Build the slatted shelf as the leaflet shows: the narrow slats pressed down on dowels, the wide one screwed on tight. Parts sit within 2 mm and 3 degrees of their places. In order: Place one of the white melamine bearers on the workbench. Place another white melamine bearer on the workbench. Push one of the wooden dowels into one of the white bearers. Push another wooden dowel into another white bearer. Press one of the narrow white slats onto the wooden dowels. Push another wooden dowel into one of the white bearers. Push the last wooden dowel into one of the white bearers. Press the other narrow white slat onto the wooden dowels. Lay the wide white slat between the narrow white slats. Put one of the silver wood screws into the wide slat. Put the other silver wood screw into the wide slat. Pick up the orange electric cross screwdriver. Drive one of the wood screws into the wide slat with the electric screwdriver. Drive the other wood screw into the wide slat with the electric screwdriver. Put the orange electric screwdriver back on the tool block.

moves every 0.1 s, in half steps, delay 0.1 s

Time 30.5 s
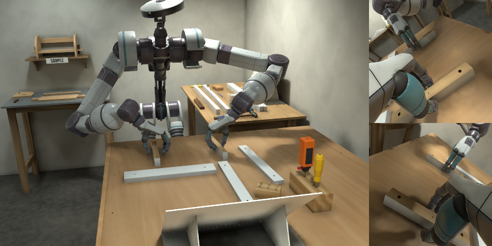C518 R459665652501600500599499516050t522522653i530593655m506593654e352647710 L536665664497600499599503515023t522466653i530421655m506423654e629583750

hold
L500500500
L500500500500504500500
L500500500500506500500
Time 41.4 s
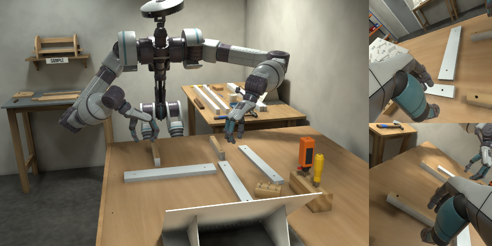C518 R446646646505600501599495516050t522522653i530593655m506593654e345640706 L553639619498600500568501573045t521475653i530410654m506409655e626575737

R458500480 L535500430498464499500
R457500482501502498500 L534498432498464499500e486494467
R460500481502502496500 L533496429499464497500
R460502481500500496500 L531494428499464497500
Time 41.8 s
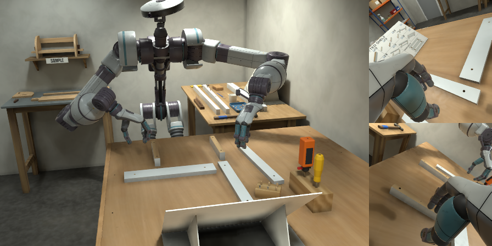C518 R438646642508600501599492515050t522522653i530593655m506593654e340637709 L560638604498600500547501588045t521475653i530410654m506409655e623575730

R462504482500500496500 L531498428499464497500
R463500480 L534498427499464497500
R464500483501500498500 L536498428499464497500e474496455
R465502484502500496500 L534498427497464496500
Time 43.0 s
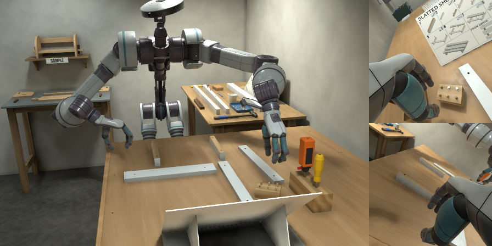C518 R418650633514599502598486515050t522522653i530593655m506593654e332633714 L580635559499600501473499596045t521475653i530410654m506409655e601575698

R496516498 L517510455497478496500
R500514500 L508526472497486496500
R502514501 L505534487499494497500
L502524496
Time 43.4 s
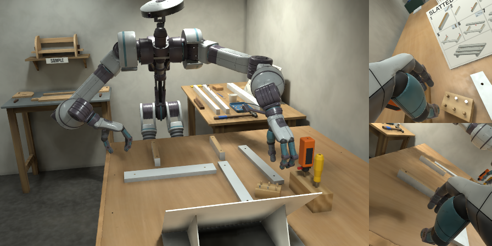C518 R418653633514599502598486515050t522522653i530593655m506593654e332634715 L583638551499600500460499592045t521475653i530410654m506409655e591575689

hold
L500500500
hold
hold
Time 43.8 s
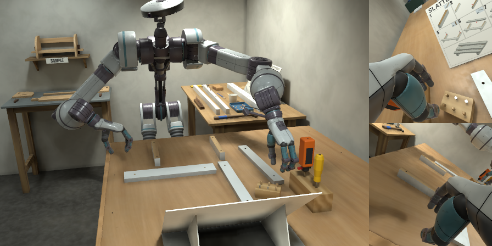C518 R418653633514599502598486515050t522522653i530593655m506593654e332634715 L583640551500600500460500592045t521475653i530410654m506409655e590576689

hold
Lt500501500i499498501m500501500
Lt500509502i498488503m500512493
Lt500523502i495478502m501530472
Lt501529500i494469498m502531454
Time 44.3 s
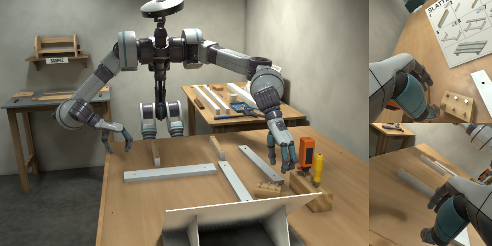C518 R418653633514599502598486515050t522522653i530593655m506593654e332634715 L583640551500600500460500592050t521480654i529402657m505417650e590576689

Lt501529497i494475496m504521451
Li496483496m502508471
Li498493498m500501486
Lm500500494
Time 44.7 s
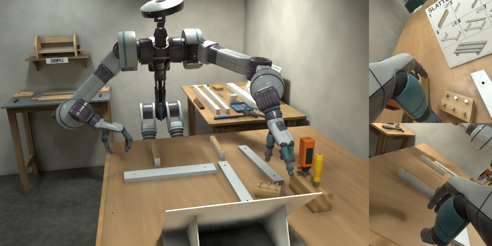C518 R418653633514599502598486515050t522522653i530593655m506593654e332634715 L583640551500600500460500592083t522512652i522372653m508446598e590576689

hold
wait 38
Li500503501
L499506502t500497501i500511502
L499510502t500494501i500514502
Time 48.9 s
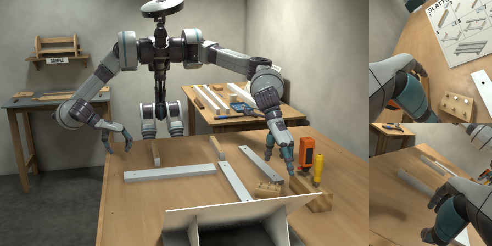C518 R418653633514599502598486515050t522522653i530593655m506593654e332634715 L583640551500600500460500592085t522513652i522371653m508445593e590576689

L499514502t500490501i500514501
L500514500t500489500i500511500
L499516502t500489500i500510500
L499518502t500490500i500510495
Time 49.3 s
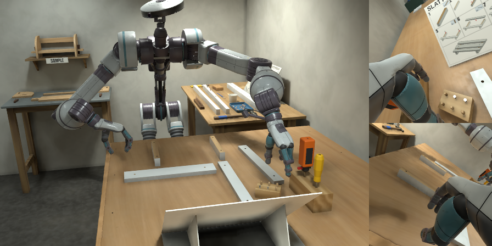C518 R418653633514599502598486515050t522522653i530593655m506593654e332634715 L583643551500600500460500592066t522503653i522389655m508445593e590577689

L499520502t500490500i501511489
L502520501t500491499i502510485
L500518500t500490493i502509486
L498516499t501488485i502509491
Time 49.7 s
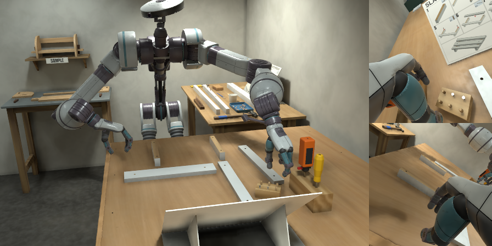C518 R418653633514599502598486515050t522522653i530593655m506593654e332634715 L583647551500600500460500592046t522491653i523404644m508445593e590579689

L498516499t502489482i502509496e496500498
L500516500500498500500t501492487i501509499
L501514498t501492494i501505500
L499514497t500491498i500505500
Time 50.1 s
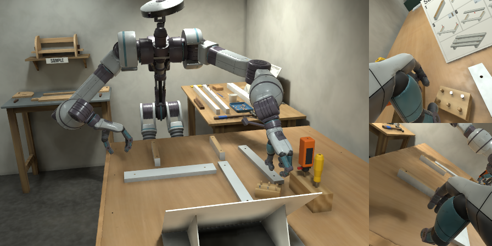C518 R418653633514599502598486515050t522522653i530593655m506593654e332634715 L583650551500600500460500592026t524476635i525415635m508445593e589580689

L500510500t500492499i500504500
L499510502t500494499
L499510502t500498500i500502500
L500508500t500498500
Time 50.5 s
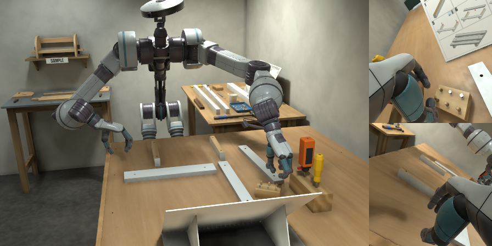C518 R418653633514599502598486515050t522522653i530593655m506593654e332634715 L583652551500600500459500591013t524467633i526420635m508445593e589581688

Lt500498500
Lt500501500
L498500499t500499499i500503499m500500499
Lt500499500i500501500m500501500
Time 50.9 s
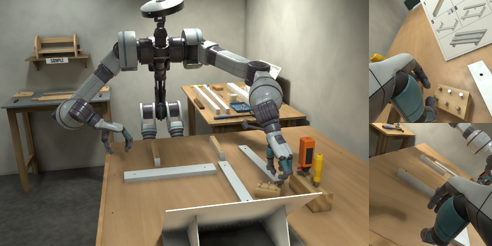C518 R418653633514599502598486515050t522522653i530593655m506593654e332634715 L583654551500600500459500591011t524465633i526421635m508445593e588582688

L500504500t500499500m500501500
L504514502t501496499i501503499m500500498
L506526501t500498500i500499500m500499500
L506530501
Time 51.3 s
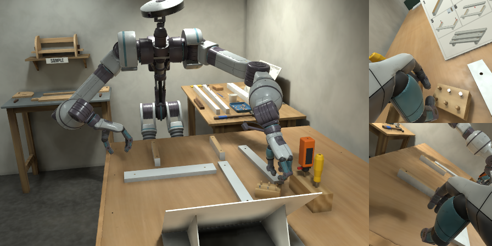C518 R418653633514599502598486515050t522522653i530593655m506593654e332634715 L583655551500600500459500591007t524463632i527424635m508446591e588582688

L503528499
L501524498m500500501
L498522499
L500516500
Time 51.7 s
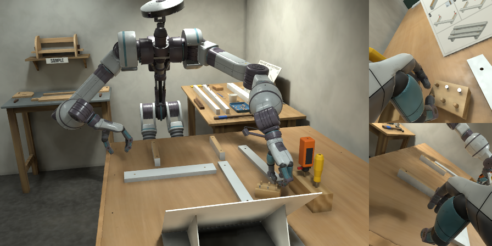C518 R418653633514599502598486515050t522522653i530593655m506593654e332634715 L583661551500600500460500591008t524462633i526422635m508445593e586585688

L500512500
hold
hold
L500500500
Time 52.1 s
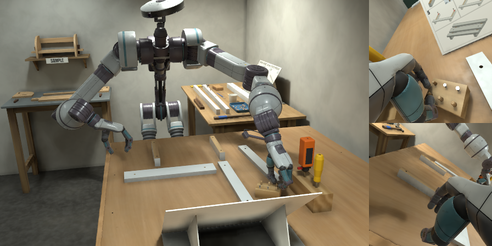C518 R418653633514599502598486515050t522522653i530593655m506593654e332634715 L583663551500600500459500591008t524462633i526422635m508445593e586587688

hold
hold
L499504502
L500506504
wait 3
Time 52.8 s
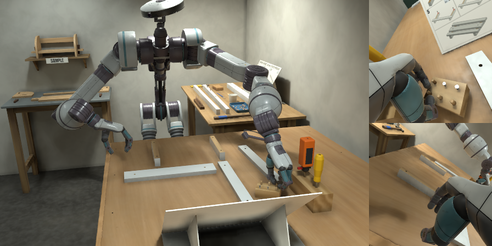C518 R418653633514599502598486515050t522522653i530593655m506593654e332634715 L583664552500600500459500591008t524462633i526422635m508445593e586587688

Lt500498500i500501500
Lt500495500i500505500
hold
Li501505500
Lt500498500i501505500
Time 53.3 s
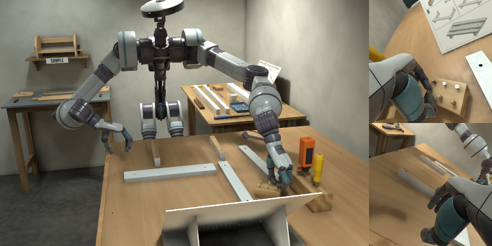C518 R418653633514599502598486515050t522522653i530593655m506593654e332634715 L583664552500600500459500591001t524458633i527426635m508445593e586587688

Lt500498500i501505500
Lt500497500i500505500
Lt500496500i500505500
Lt500500499i500501500
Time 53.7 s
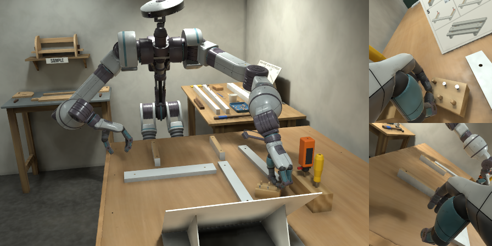C518 R418653633514599502598486515050t522522653i530593655m506593654e332634715 L583664552500600500459500591000t524456633i527431636m508445593e586587688

Lt501498498i501502498m500500498
L500502500t501496497i501504497m500501496
hold
Lt501495499i501505498m500500496
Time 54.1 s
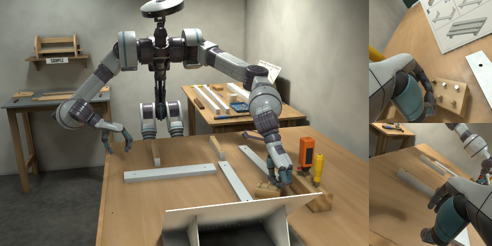C518 R418653633514599502598486515050t522522653i530593655m506593654e332634715 L583664552500600500459500591000t524455632i528432635m509446590e586587688

Lm500500496
Lm500500496
Lt500495498m500500496
Lm500500496
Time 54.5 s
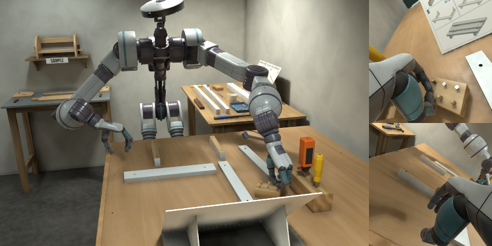C518 R418653633514599502598486515050t522522653i530593655m506593654e332634715 L583664552500600500459500591000t525455633i528432635m509446585e586587688

hold
L500498500m500500496
L500494500
L500488500
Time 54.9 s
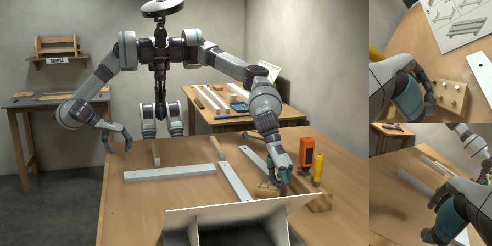C518 R418653633514599502598486515050t522522653i530593655m506593654e332634715 L583664552500600500459500591000t524454633i528432636m509446581e586587688

L500482500m500498498
L500480500
L499480502e508484502
L501480503
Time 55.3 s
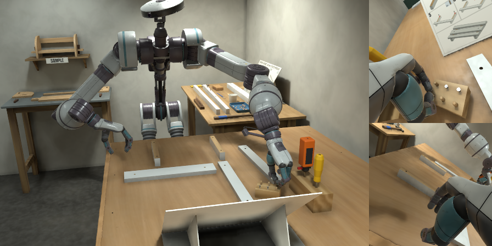C518 R418653633514599502598486515050t522522653i530593655m506593654e332634715 L583660552500600500459500591000t524454633i528432635m509444578e587586689

L501478503
L499478502
L500474500
L503470499
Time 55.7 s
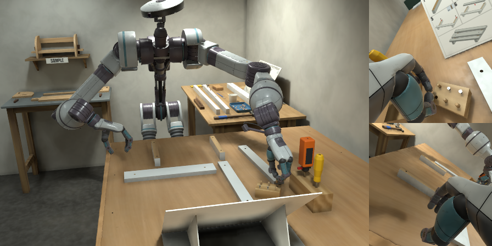C518 R418653633514599502598486515050t522522653i530593655m506593654e332634715 L583656552500600500459500591000t524454633i528432635m509444578e589583689

L503468499
L502478501
L500492500t501495498i500506497
hold
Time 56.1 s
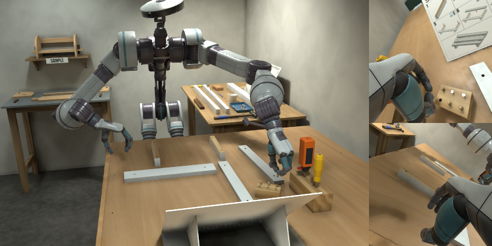C518 R418653633514599502598486515050t522522653i530593655m506593654e332634715 L584650552500600500459500591000t524454633i528432635m509444578e590581689

hold
L489488512
L479476527
L470464540500502500500e540478530
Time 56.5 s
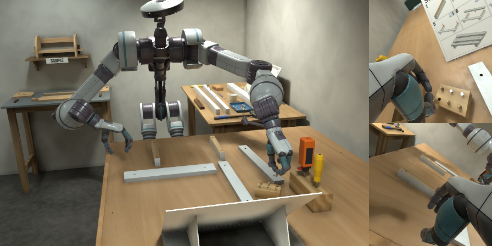C518 R418653633514599502598486515050t522522653i530593655m506593654e332634715 L582649553500600500459500591000t524454633i527432635m509444578e591580690

L462462550500506500500
L448468560500514500500
L433482566502522501500
L422496570502526501500e538496540
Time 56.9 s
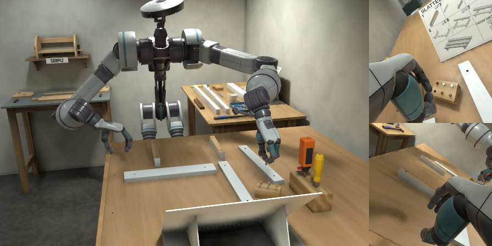C518 R418653633514599502598486515050t522522653i530593655m506593654e332635715 L573642564501600499466501594000t524454633i527432635m509444578e600577698

L419502568502530501500
L420502571504532502500
L420500573504532502500
L420498573502532501500e524496531
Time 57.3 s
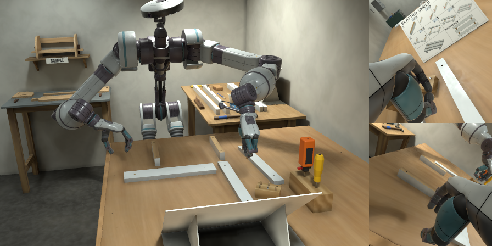C518 R418653633514599502598486515050t522522653i530593655m506593654e332635715 L557642579501600499486501599000t524454633i527432635m509444578e607577706

L419500575502532501500
L421500576503534504500
L423502577503534504500e518498525
L425500573502532501500
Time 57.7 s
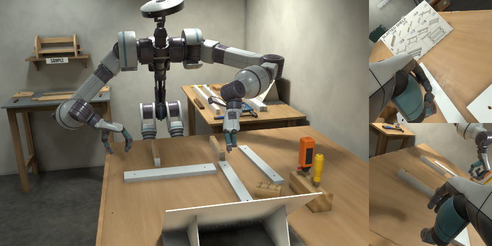C518 R418653633514599502598486515050t522522653i530593655m506593654e332634715 L540642595500600499509501600000t524454633i527432635m509444578e612577712

L424500571502532501500
L421502571504532502500
L417500571504532502500e503498504
L417498571502532501500
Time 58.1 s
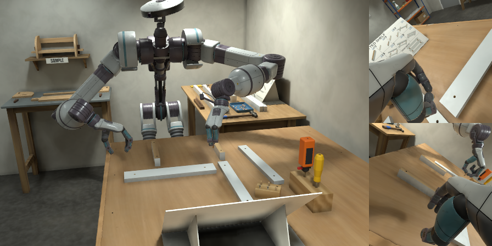C518 R418653633514599502598486515050t522522653i530593655m506593654e332634715 L525642610501600499531500595000t524454633i527432635m509444578e614577716

L420498571502532501500
L422504570502534501500e497500496
L423504568502534501500
L421504569502532501500
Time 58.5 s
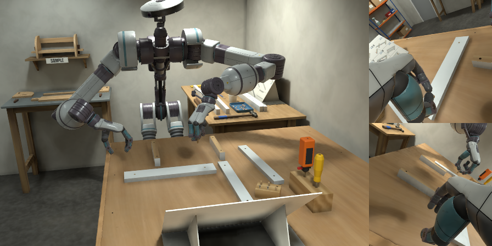C518 R418653633514599502598486515050t522522653i530593655m506593654e332634715 L508642625501600499552500585000t524454633i527432635m509444578e614577715

L416506569502532501500
L416502569501532503500e484502475
L418500570502532501500
L417500571502532501500
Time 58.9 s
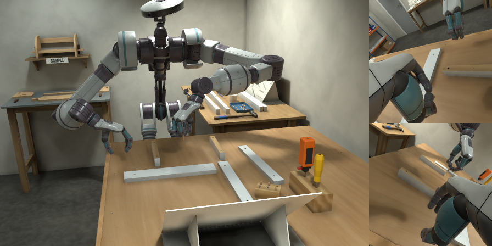C518 R418653633514599502598486515050t522522653i530593655m506593654e332634715 L491643639500600499570500571000t524454633i527432635m509444578e612578712

L417500571502532501500
L419502572502532501500e470506466
L422500574502532501500t502496499
L424498575502532501500
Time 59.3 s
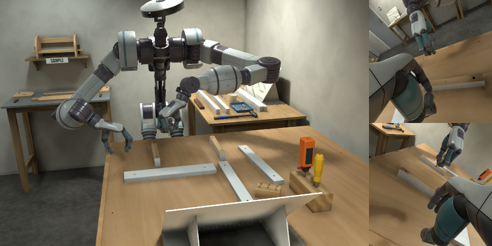C518 R418653633514599502598486515050t522522653i530593655m506593654e332634715 L475643654501600499585500553000t524454633i527432635m509444578e606580705

L423502577502532501500e461510459
L428506573502528501500
L434516565502526501500
L457536543502518501500e469526477
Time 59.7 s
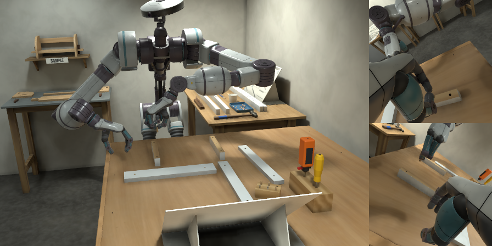C518 R418653633514599502598486515050t522522653i530593655m506593654e332634715 L459644670500600500594500534000t524455633i527433635m509444578e598581697

L480554521500510500500
L495556504
L501542498
L502524496
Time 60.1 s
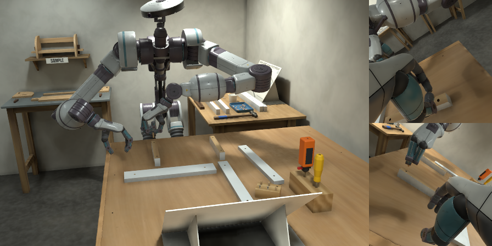C518 R418653633514599502598486515050t522522653i530593655m506593654e332634715 L455653674501600500596499527000t525455633i527433635m509444578e593588694

hold
hold
hold
L502502501497500501500
L501506503496500503500
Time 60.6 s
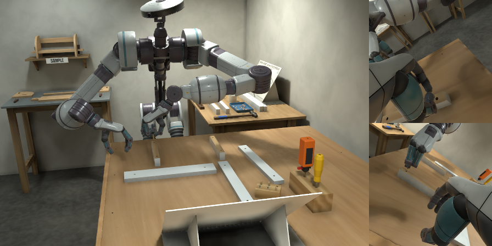C518 R418653633514599502598486515050t522522653i530593655m506593654e332634715 L455655674501600500596499527000t525455633i527433635m509444578e593590694

L500508504495500502500
L501508503495500502500
L501508503
L502506501497500501500
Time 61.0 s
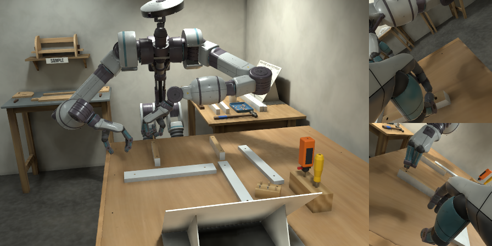C518 R418653633514599502598486515050t522522653i530593655m506593654e332634715 L455657674499600497596502527000t525455633i527433635m509444578e594592696

L502504501
L502506501
hold
L500504500
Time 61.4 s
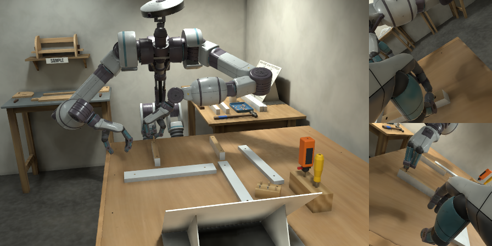C518 R418653633514599502598486515050t522522653i530593655m506593654e332634715 L455658674499600496596502527000t525455633i527433635m509444578e594593697

L498504499e499496497
L500506500
L500506500
L500508500
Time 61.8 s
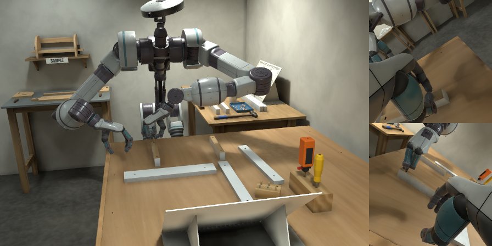C518 R418653633514599502598486515050t522522653i530593655m506593654e332634715 L455659674499600495596502527000t525455633i527433635m509444578e594592697

R500500500 L498510499
L500510500
L500510500
hold
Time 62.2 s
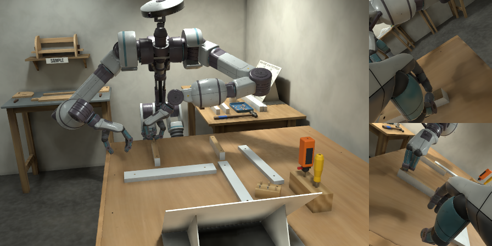C518 R418653633514599502598486515050t522522653i530593655m506593654e332634715 L455660674499600495596502527000t525455633i528433635m509444578e594593697

L500506500
hold
Lt500493497i501507496m500501501
Lt501488494i502511493m500501502
L500506500t502483492i503515490
L500508500
L502510501m500499499
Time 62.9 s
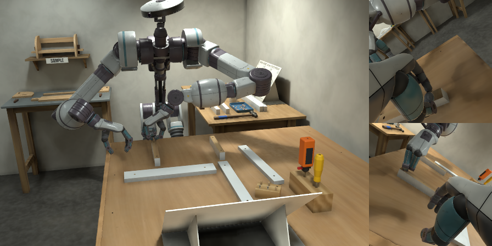C518 R418653633514599502598486515050t522522653i530593655m506593654e332634715 L455660674499600495596503527000t524455633i528433635m509445580e594594697

L502512501i503516490
L499514502
L500516500
L500516500
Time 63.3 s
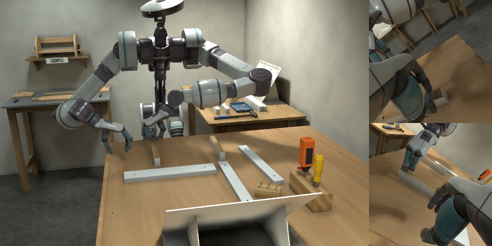C518 R418653633514599502598486515050t522522653i530593655m506593654e332634715 L455661674499600495596503527000t524454633i528433635m509444579e594594697

L501518498
L501520498
L501520498
L499522497
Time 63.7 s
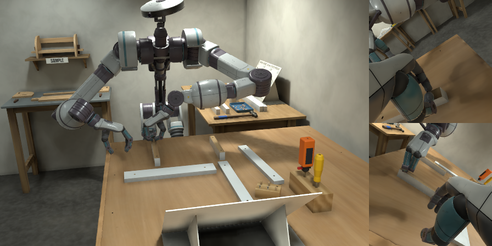C518 R418653633514599502598486515050t522522653i530593655m506593654e332634715 L455662674498600495596503527000t524455632i528433635m509444579e594594697

hold
Li503515492
L501518498
hold
Lt503480490i504517489
Lt503477488i504520487
L501520498t504476487i505521486
L501522498
L501526498
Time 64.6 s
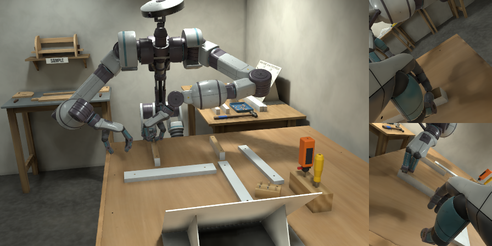C518 R418653633514599502598486515050t522522653i530593655m506593654e332634715 L455662674498600495596503527000t524455632i528433634m509444579e594595697

L501528498
L500528500
L501528498
L501530498
